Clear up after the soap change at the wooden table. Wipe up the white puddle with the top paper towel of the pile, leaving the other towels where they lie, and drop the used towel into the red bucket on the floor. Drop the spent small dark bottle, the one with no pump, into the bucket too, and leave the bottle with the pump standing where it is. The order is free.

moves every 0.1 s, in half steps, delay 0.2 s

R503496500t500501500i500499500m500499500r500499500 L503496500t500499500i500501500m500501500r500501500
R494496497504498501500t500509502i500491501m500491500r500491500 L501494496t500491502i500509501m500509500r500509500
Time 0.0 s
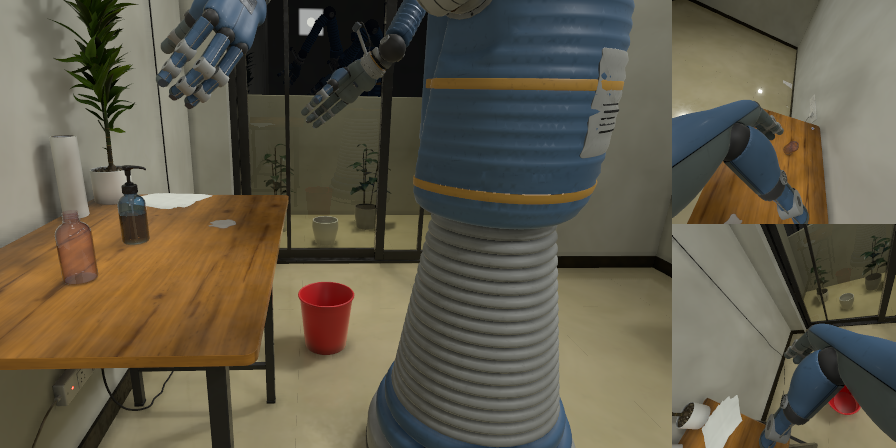C518 R484519628426559466480528594153t526483696i537667699m507668700r478668694e600394659 L423492475423564503471461588154t526517696i537333699m507332700r478331694e530353519

R480496495509494503500t500511502i500488501m500488500r500488500 L497492492499498499500t500489502i500512501m500512500r500512500
R457494489517486506500t500516501i500486501m500488500r500488500 L493488485496498496500t500484501i500514501m500512500r500512500
R436492485527480507500t500512500i500488500m500488500r500488500 L487486482494496494500t500488500i500512500m500512500r500512500
R421490481533476510500t500510500i500488500m500488500r500488500 L483484478494496492500t500490499i500512500m500512500r500512500
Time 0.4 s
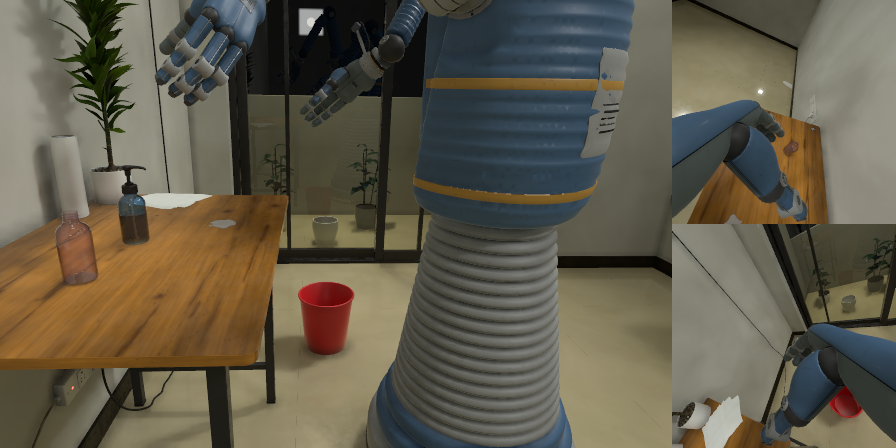C518 R482519627426559467478526594139t527492698i537656700m507658700r478658694e599394659 L423491474423564502471462588139t527508698i537344700m507342700r478341694e530353519

R411490480537472508500t500511500i500489500m500488500r500488500 L477480472494494492500t500489500i500511500m500512500r500512500
R406488478538472510500t500512500i500488500m500488500r500488500 L474476466493494490500t500488500i500512500m500512500r500512500
R405486480540472511500t500510500i500488500m500488500r500488500 L473472462493492490500t500488500i500510500m500512500r500512500
R406488478538472512500t500509500i500489500m500488500r500488500 L470472459491492489500t500497500i500501500m500501500r500506500
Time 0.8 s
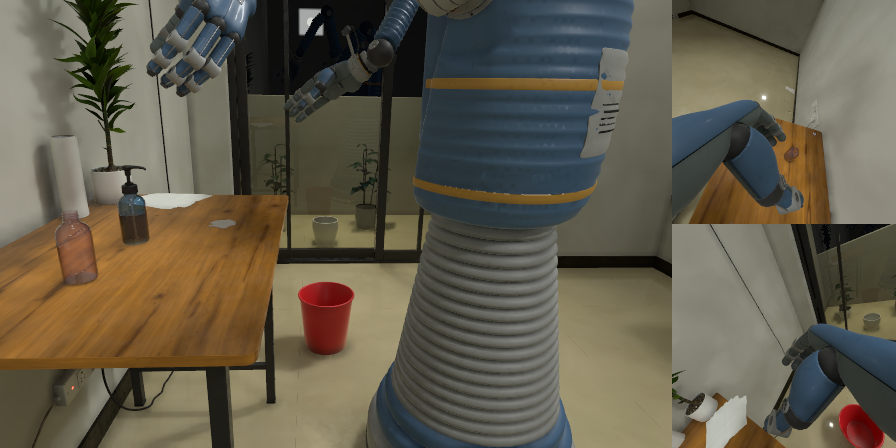C518 R469518625429562467464508593109t527507698i537641700m507644700r478644694e591396654 L419489470427568498466467588109t527493698i537359700m507357700r478356694e525350510

R406488478540472514500t500509500i500488500m500488500r500488500 L470470456489490489500t500489500i500505500m500503500r500505500
R405488477540472514500t500509500i500488500m500488500r500488500 L466468455489490489500t500501500i500501500r500502500
R405486477541472512500t500509500i500488500m500488500r500488500 L466468455489492489500t500492500i500507500m500505500
R405488477540472511500t500509500i500495500m500495500r500495500 L464468454489492489500t500502500i500501500
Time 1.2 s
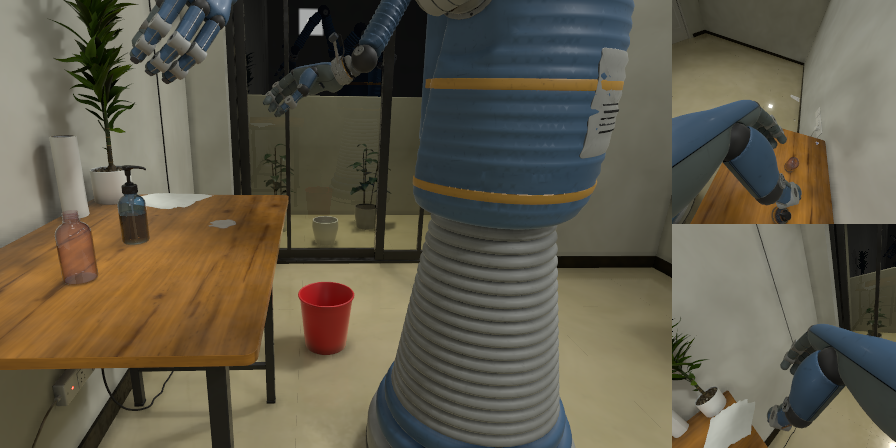C518 R454517621431565469449486585082t527519698i537626700m507628700r478629694e581399648 L415485463432573491460474588092t527482698i537366700m507363700r478365694e519348499

R405486477538472512500t500510500i500496500m500495500r500495500 L466470455489492489500t500493500i500503500m500501500
R406486478538472512500t500501500i500497500m500498500r500497500 L466468455489492489500t500503500i500498500m500501500e439516451
R406488478538474512500t500508499i500492499m500494499 L466468455489490489500e429518419
R406486478540474514500t500501500i500499500m500499500 L466470455489492489500e423522390
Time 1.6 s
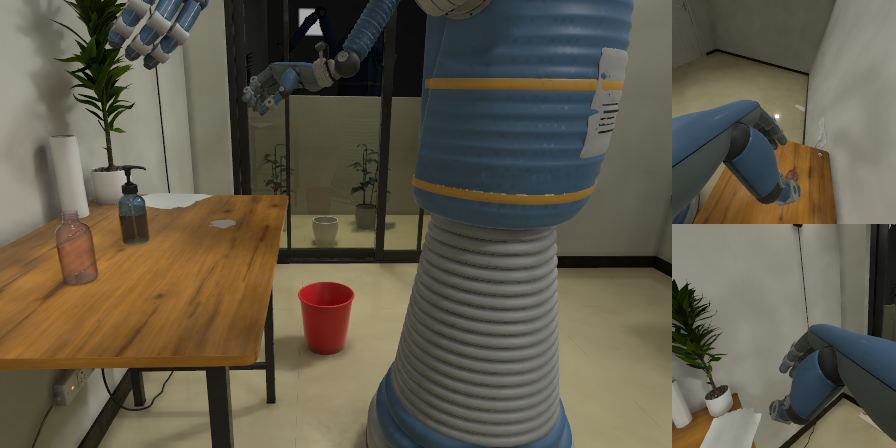C518 R438516617432568471437466569062t527530698i537618700m507619700r478620694e572403641 L409481456439578483454483587085t527479698i537369700m507367700r478366694e513349492

R406486475540474514500t500510498i500497499m500498499 L467472456489492492500e421530380
R406486475540472514500t499500500i500504500m500501500 L470476462490494493500e424536383
R406486478540472514500t500499500 L473476468491494494500e430542389
R408488480538472512500t500497501 L479480473493494496500e437542404
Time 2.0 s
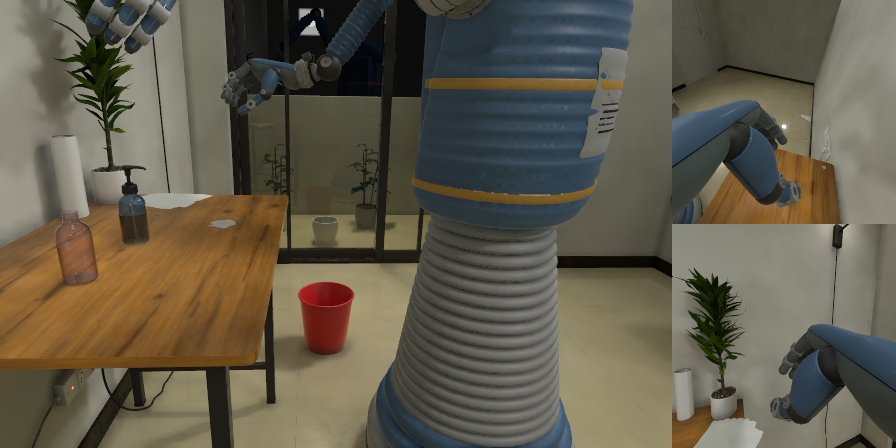C518 R422515614433569475429449549053t527535697i537613699m507616699r478617694e565409635 L404477448447581475448492585089t527483698i537368700m507367700r478366694e503351476

R409488481538474515500 L483482478494496497500e444542420
R416488482534476514500 L487486482496496499500e454538438
R426488484531478514500 L493488487496498499500e461534454
R445488488524484510500 L496492490e464530465
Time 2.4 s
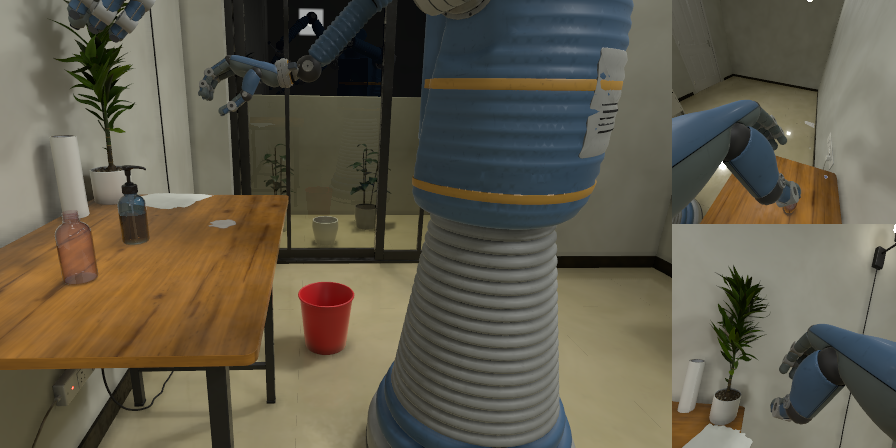C518 R406514610433571479426437524057t526533698i537616699m507617699r478617694e558417631 L400475444451582470445498584089t527483698i537368700m507367700r478366694e495356459

R463490492517490508500 L499492493497500500500e467528471
R482492496510496507500 L500492494e472524480
L500494497
L501494499
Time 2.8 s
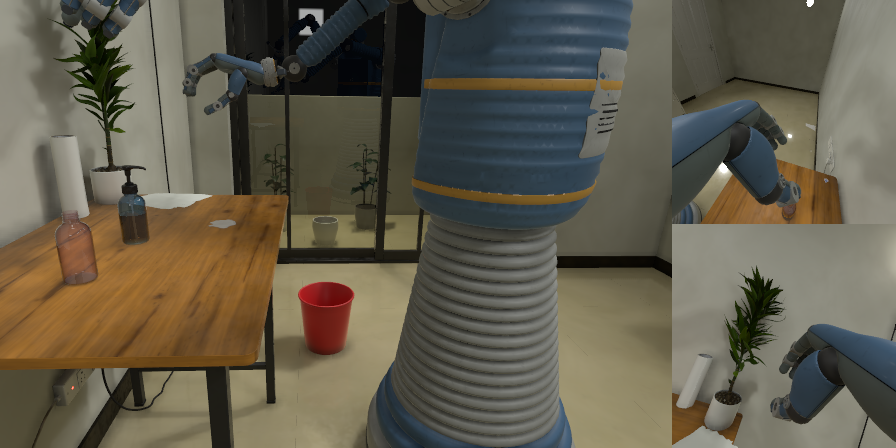C518 R396513608432571481427432507057t526533698i537616699m507617699r478617694e554425628 L399474442453582469445500583089t527483698i537368700m507367700r478366694e492359451

R503496500
hold
hold
hold
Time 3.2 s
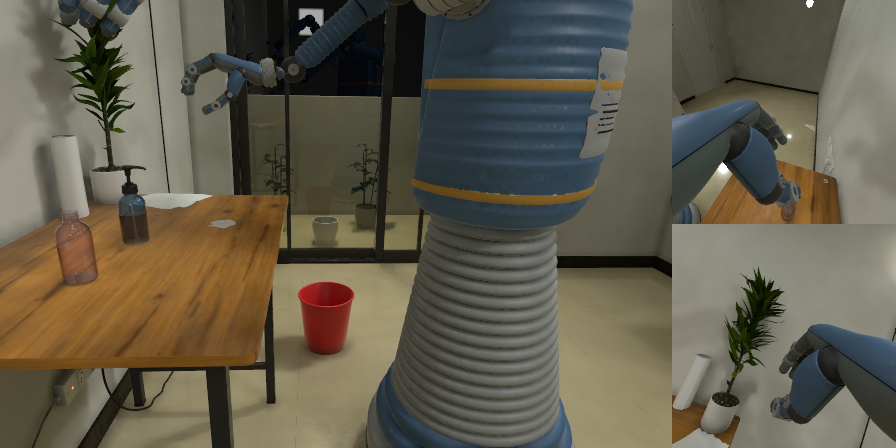C518 R395513608431570482428431506057t526533698i537616699m507617699r478617694e554427627 L399473441452582468445500583089t527483698i537368700m507367700r478366694e491360448

hold
R506494497 L506494500
R507492499 L507492501
hold
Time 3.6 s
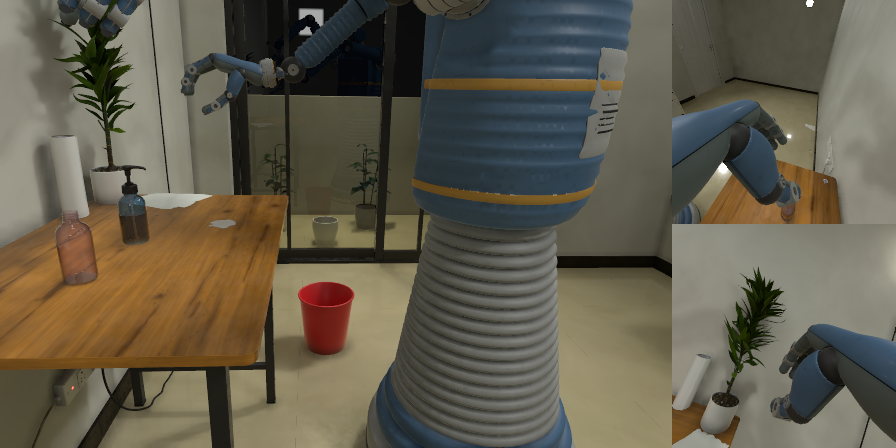C518 R395513608431570482428430506057t526533698i537616699m507617699r478617694e554427627 L398474441452582469445500583089t527483698i537368700m507367700r478366694e491360448

R507492499
hold
hold
hold
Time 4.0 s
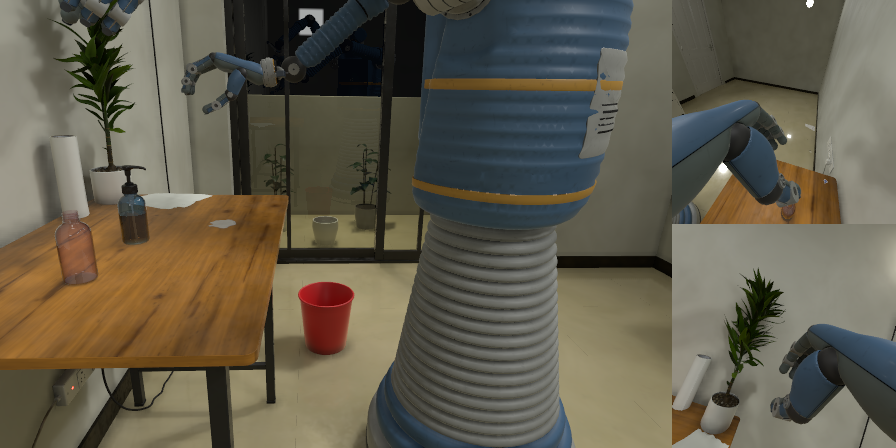C518 R396512608431570482428430507057t526533698i537616699m507617699r478617694e554426627 L399473441452582469445500583089t527483698i537368700m507367700r478366694e492360448

R504498499 L504498499
R504504499e494528497 L506504500e482520507
R504514499e494538497 L506514500e482530507
R504526499e494550497 L504526501e482542507
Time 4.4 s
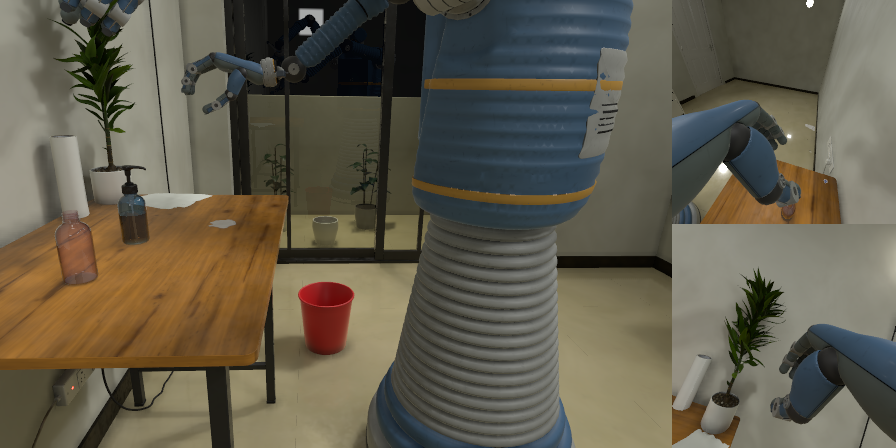C518 R396513608431570482428430506057t526533698i537616699m507617699r478617694e554426627 L399473441452582469445500583089t527483698i537368700m507367700r478366694e492360448

R503536500e494562497 L503536500e483552509
R503546500e494570497 L503546500e482560510
R504556501e493578499 L503556500e479566510
R506562500e491584497 L503562500e477568511
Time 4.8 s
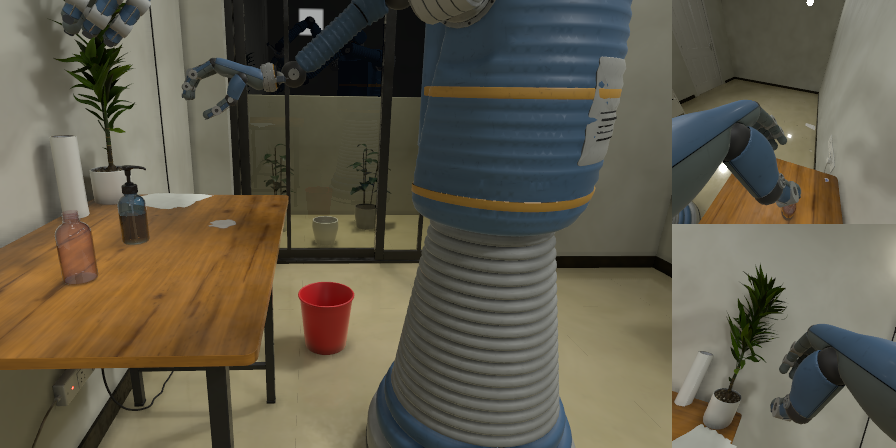C518 R396517608431570482428431506057t526533698i537616699m507617699r478617694e554430627 L399478442452582469445500583089t527483698i537368700m507367700r478366694e491364448

R506562500e491582497 L503562500e479568510
R504556499e493580496 L506556500e482566510
R504552499e493576496 L506552500e483566509
R504550499e493574496 L506550500e485566507
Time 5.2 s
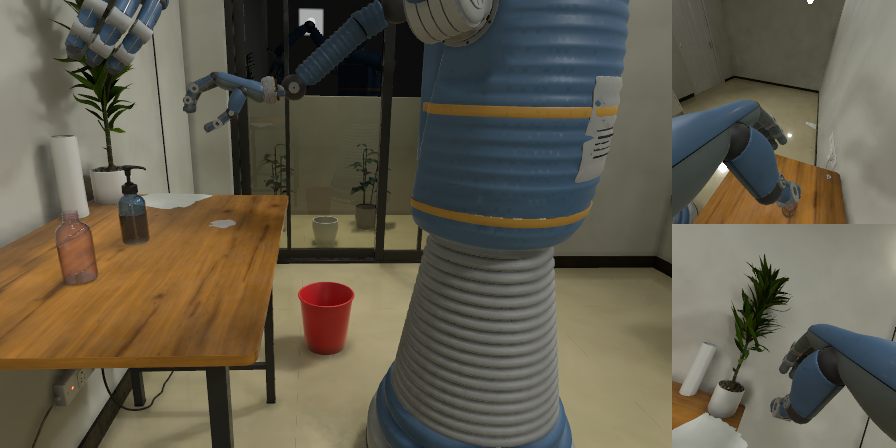C518 R396528608431570482428431506057t526533698i537616699m507617699r478617694e554440627 L399489441452582468445500583089t527483698i537368700m507367700r478366694e490373449

R504548499e493574496 L504548499e485566507
R504552499e493576496 L503550500e485566507
R503554500e493576496 L503552500e483568509
R503552500e494576497 L503552500e483568509
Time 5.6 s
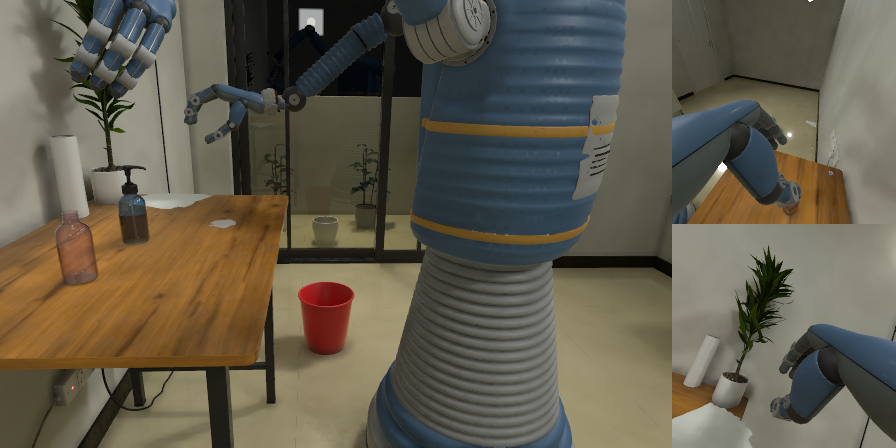C518 R396537608431570482428430506057t526533698i537616699m507617699r478617694e553449627 L399497441452582468445500583089t527483698i537368700m507367700r478366694e491382449

R504554499e494576497 L504554501e483568509
R504550499e494574497 L503552500e485566507
R504550499e494572497 L504550501e485566507
R503552500e494574497 L503552500e485566507
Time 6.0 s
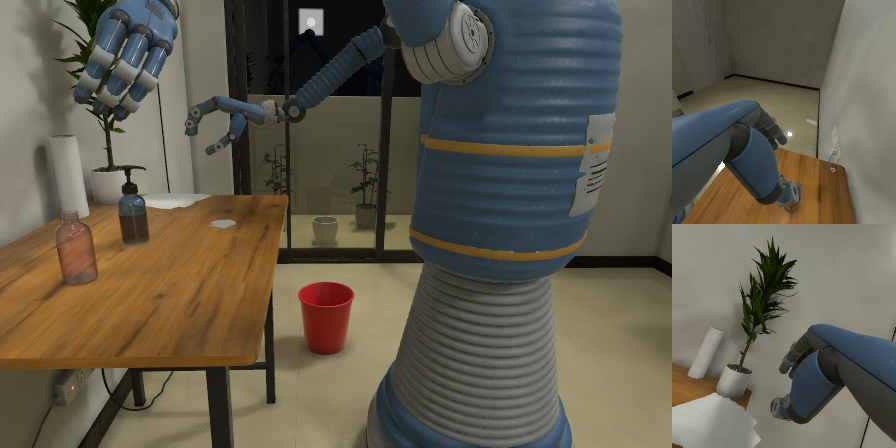C518 R396546608431570482428430506057t526533698i537616699m507617699r478617694e553458627 L399507441452582468445500583089t527483698i537368700m507367700r478366694e490391449

R503550500e494574497 L503550500e485566507
R504554499e494574497 L504552499e485566507
R504550499e494572497 L504550499e485566507
R506552500e494572497 L506550500e485566507
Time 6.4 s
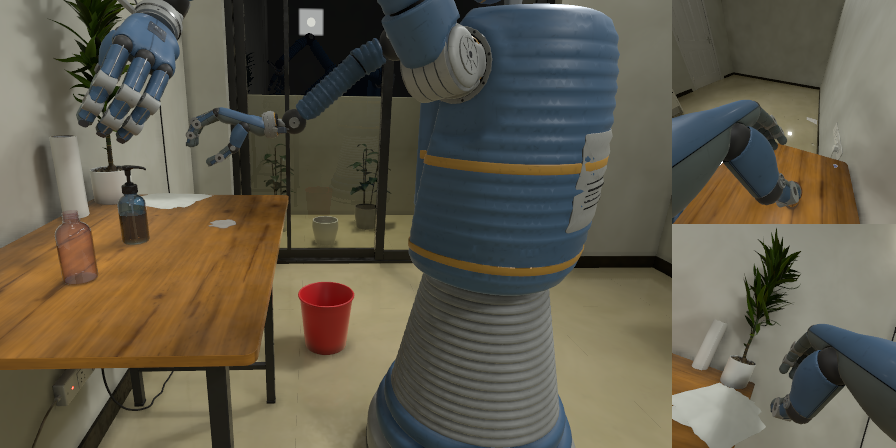C518 R396555608431570482428431506057t526533698i537616699m507617699r478617694e553467627 L399516442452582468445500583089t527483698i537368700m507367700r478366694e490400449

R504550501e494572497 L504550501e485566507
R503552500e493574496 L504552501e485566507
R503554500e493574496 L503554500e483566509
R504552499e493572496 L503552500e485566507
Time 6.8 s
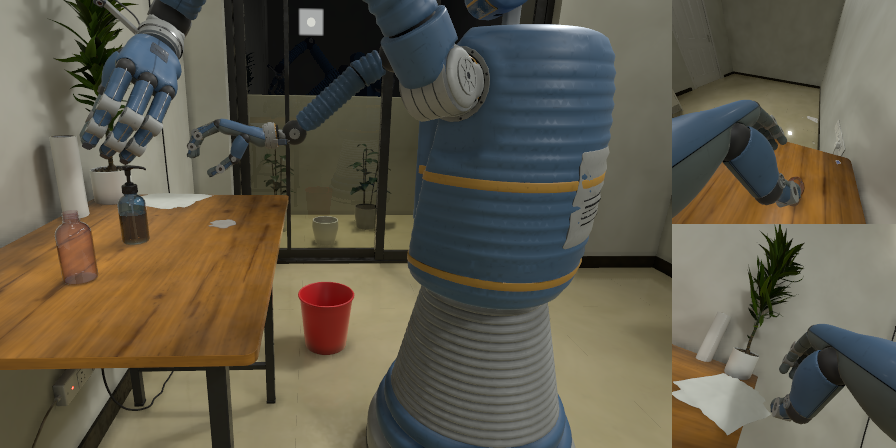C518 R396564608431570482428430506057t526533698i537616699m507617699r478617694e553476627 L399524441452582468445500583089t527483698i537368700m507367700r478366694e491409449

R504552499e494574497 L503552500e485566507
R504552499e494574497 L503552500e485566507
R503550500e494572497 L503550500e485566507
R503550500e494572497 L503550500e486566506
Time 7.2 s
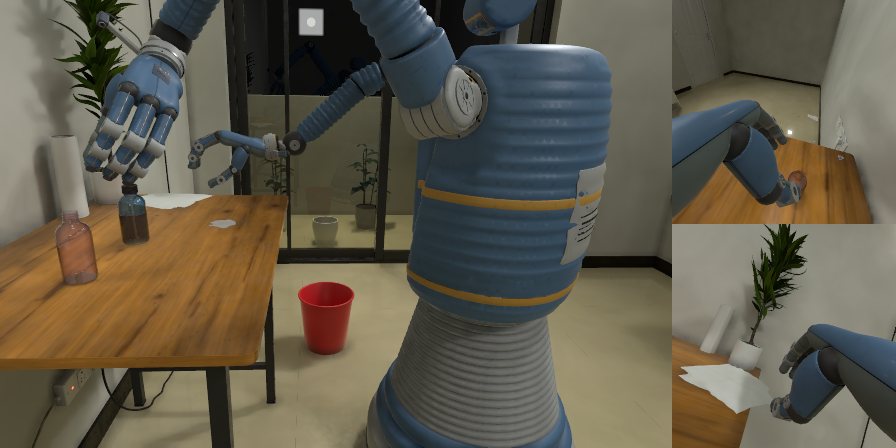C518 R396573608431570482428430506057t526533698i537616699m507617699r478617694e553485627 L399534441452582468445500583089t527483698i537368700m507367700r478366694e490418449

R503546500e496568496 L503546500e487564504
R504538499e497562497 L503538500e490562504
R504528499e497552497 L503528500e490550504
R504516499e497540497 L503516500e489536506
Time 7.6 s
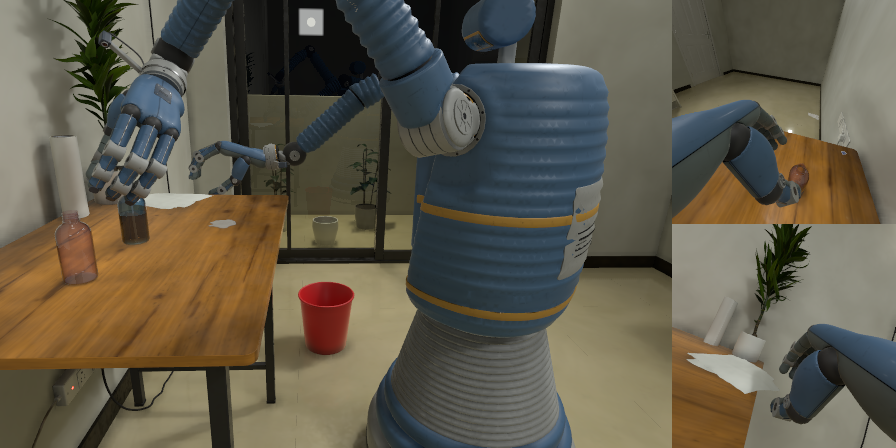C518 R396581608431570482428430506057t526533698i537616699m507617699r478617694e553494627 L399542441452582468445500583089t527483698i537368700m507367700r478366694e490428449

Re494528497
hold
R503498500
hold
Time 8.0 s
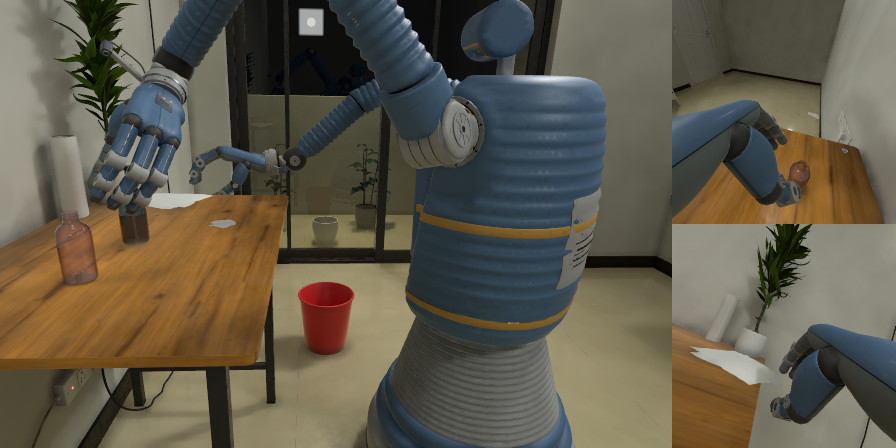C518 R396585608430570482429430507057t526533698i537616699m507617699r478617694e554499627 L399545441452582468445500583089t527483698i537368700m507367700r478366694e491433448

hold
R482504496t500506500i500496501m500496501r500495500
R459508493
R438514489i500496500m500496500r500495500
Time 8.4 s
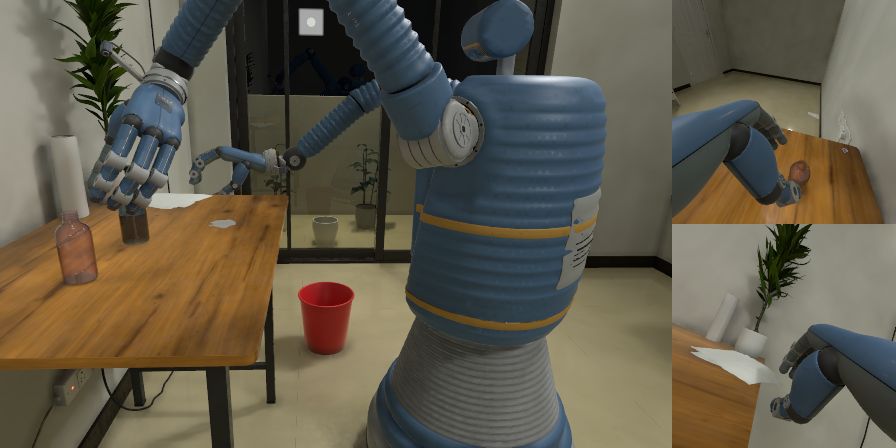C518 R396585608431570482428430506057t526533698i537616699m507617699r478617694e554499627 L399545441452582469445500583089t527483698i537368700m507367700r478366694e491433448

R429516489t500504500i500494500m500494500r500495500e472618475
R435514492500500503500t500502499i500497499m500499499e476620470
R446510495t501509498i500493499m500497499e479612468
R469504500t500502500i500498500m500499500
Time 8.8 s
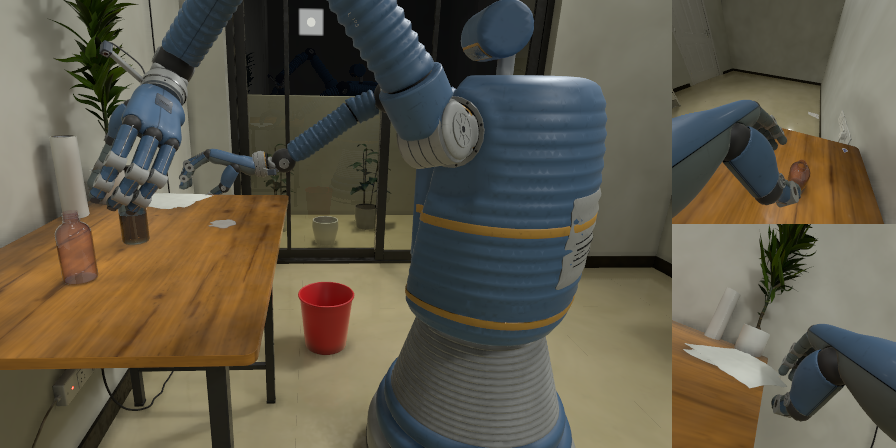C518 R386588606432571481427432505044t527540698i537610700m507611700r478610694e550509624 L399546441452582469445500583089t527483698i537368700m507367700r478366694e491433448

Rt500507499i500495499m500497500
Rt499497501i500501500
Rm500499500
R503496500i500503501
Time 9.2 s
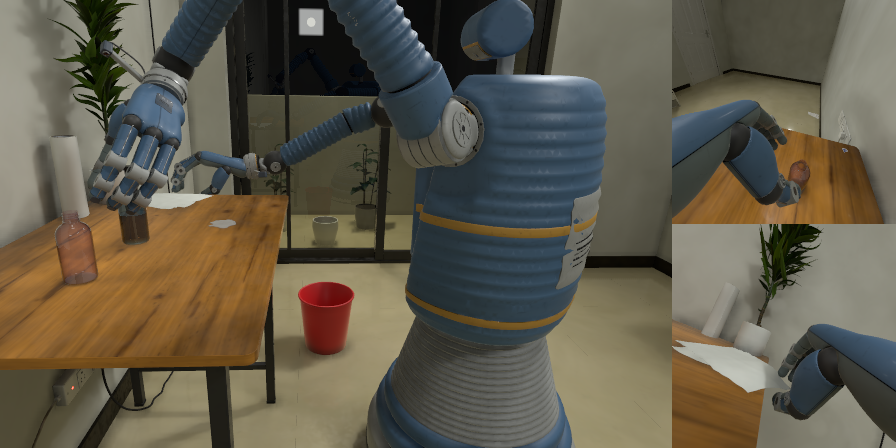C518 R380589606432571481428431505035t527546697i537605699m507608699r478609694e548520621 L399545442452582469445500583089t527483698i537368700m507367700r478366694e491433448

R504496499
hold
hold
Rt500505500i500495500m500496500r500495500
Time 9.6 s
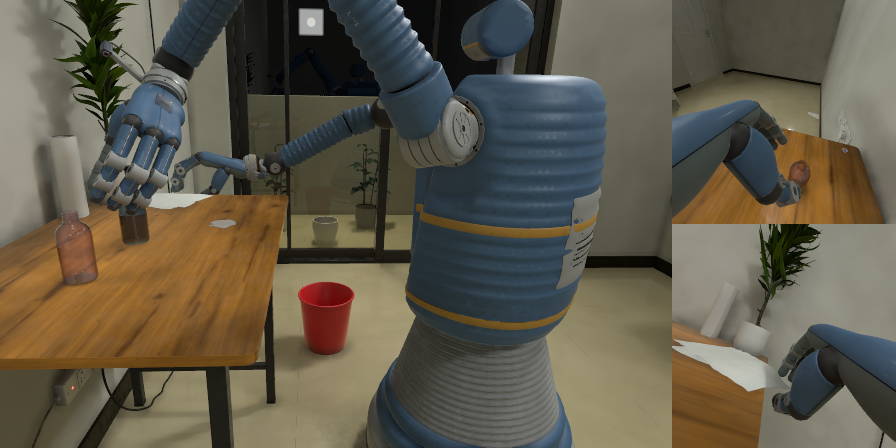C518 R379589606431570481428431506039t526542698i537608700m507608699r478609694e548521621 L399546441452582469445500583089t527483698i537368700m507367700r478366694e491433448

R504494499
Ri500494500m500496500r500495500
R503494497t500504500i500494500m500496500r500495500
R503494497i500495500m500496500r500495500
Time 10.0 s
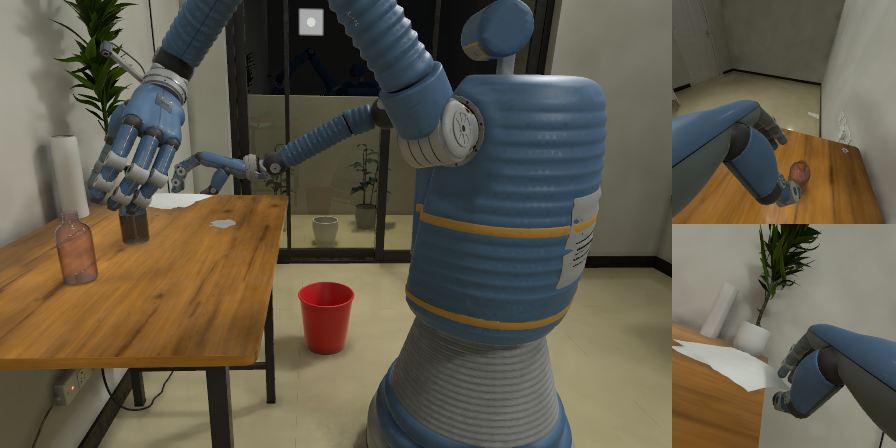C518 R379589606431570482428430506031t526546698i537604700m507605699r478604694e548521621 L399546441452582469445500583089t527483698i537368700m507367700r478366694e491433448

Rt500503500i500494500m500496500r500495500
R503494497t500503500i500494500m500496500r500495500
Rt500504500i500494500m500496500r500495500
R503494497t500504500i500494500m500496500r500495500
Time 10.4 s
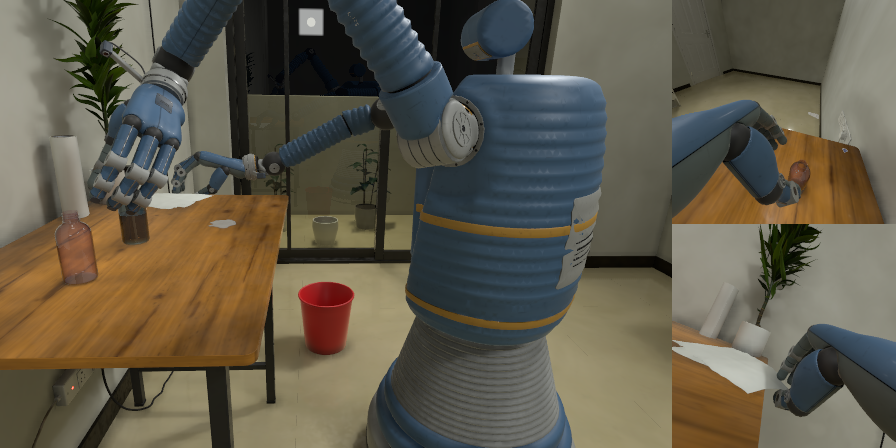C518 R379589606431570481428431506023t527550698i537597700m507600699r478599694e547522620 L399546441452582469445500583089t527483698i537368700m507367700r478366694e491433448

Rt500504500i500494500m500496500r500495500
R504496499t500504500i500494500m500496500r500495500
R504496499t500504500i500494499m500495500r500495500
R503496497t500504500i500493499m500495500r500495500
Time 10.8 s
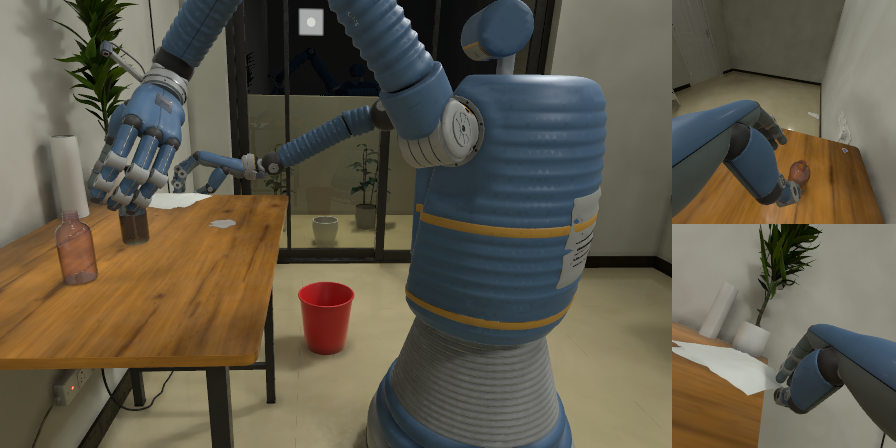C518 R378589606431570482428430506012t527554698i537590700m507595699r478593694e547523619 L399546441452582469445500583089t527483698i537368700m507367700r478366694e491433448

R506492497t499504500i500494500m500495500r500495500
R513480496500500500500t499504500m500495500r500495500
R521464493t500504500i500497500m500495500r500495500
R535440490501498499500t500505500m500495500r500495500
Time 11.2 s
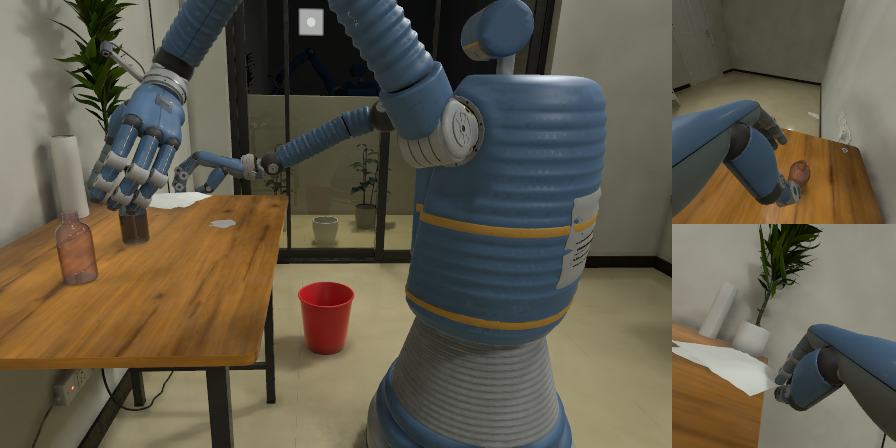C518 R378589606431570481428431506001t526559698i537583700m507589699r478586694e547523619 L399546441452582469445500583089t527483698i537368700m507367700r478366694e491433448

R547424484504494496500t500506500i500497499m500495500
R554410477504492493500t500507499m500495500
R556404468504490493500t501507498i500494498m500499499
R559402457504488493500t502517495i499488496m500497498
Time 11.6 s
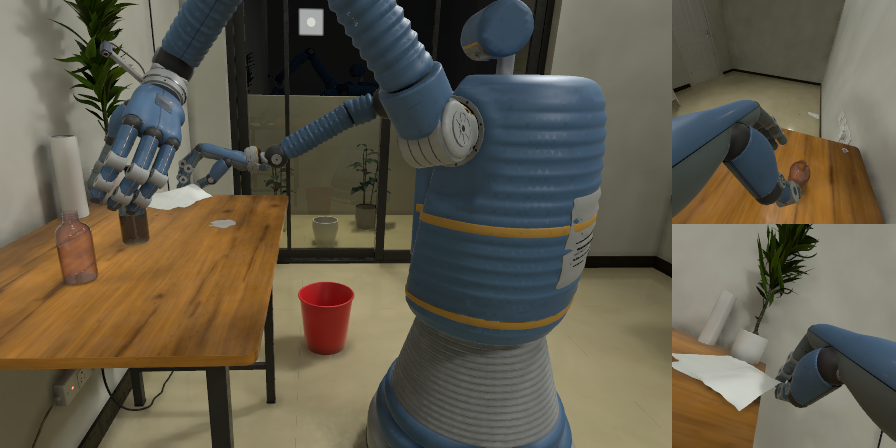C518 R382581605431570482428430505000t526561699i537584701m507583700r478581694e549513622 L399546441452582468445500583089t527483698i537368700m507367700r478366694e491433448

R559398446504486493500t503526491i499483494m500494497
R562396432504486490500t503529489i499481493m500493497
R564396420504486490500
R564396412504486490500
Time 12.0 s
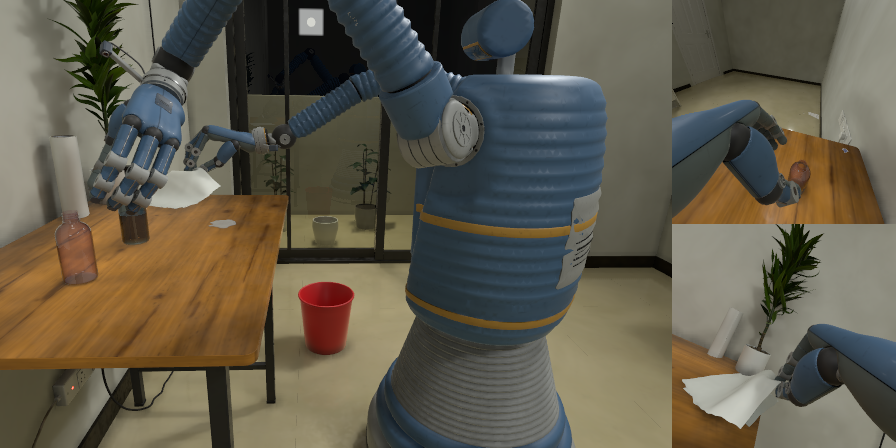C518 R390566599434572481426432500000t526563699i538584701m507581699r478581694e554492624 L399546441452582468445500583089t527483698i537368700m507367700r478366694e491433448

R564398406506486491500
R564398406504486490500
R564400406504486490500
R564398406504486490500
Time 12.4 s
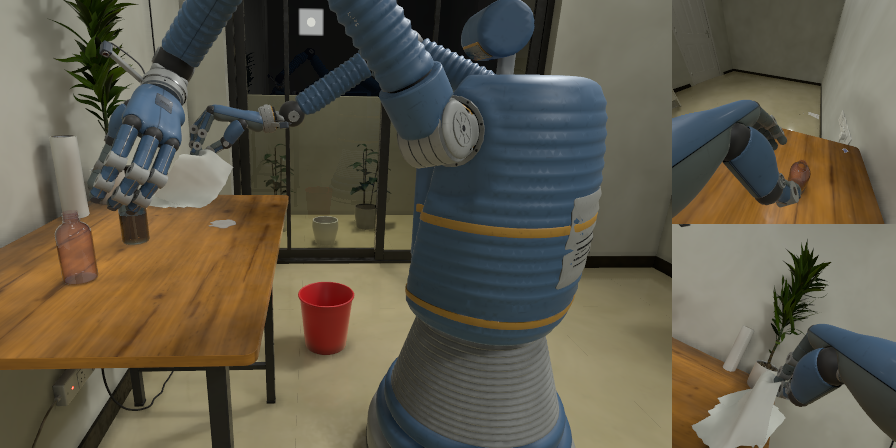C518 R400550587438575479424435494000t526564698i539583701m507580698r478581694e560472619 L399546441452582468445500583089t527483698i537368700m507367700r478366694e491433449

R563400408506486491500
R559406412506486491500
R553416423504488493500
R542434440503490494500
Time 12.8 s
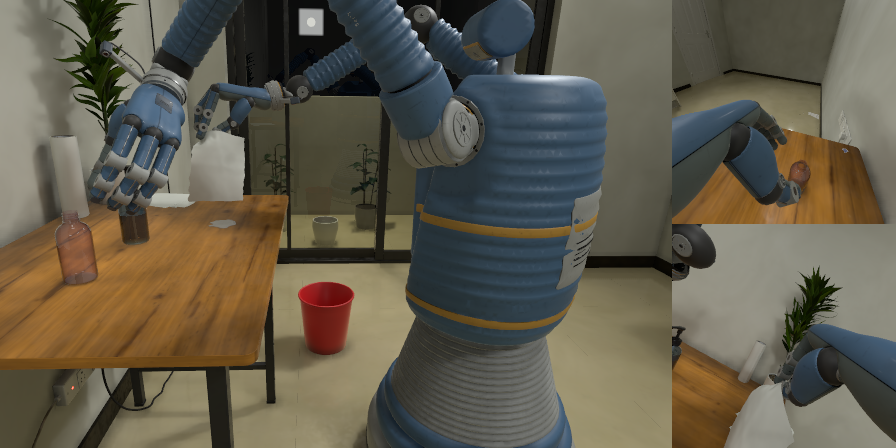C518 R410535573442579478422439487000t526564698i539583701m507580698r478581694e569456613 L399546441452582468445500583089t527483698i537368700m507367700r478366694e491433449

R532450456501492496500
R521470473
hold
hold
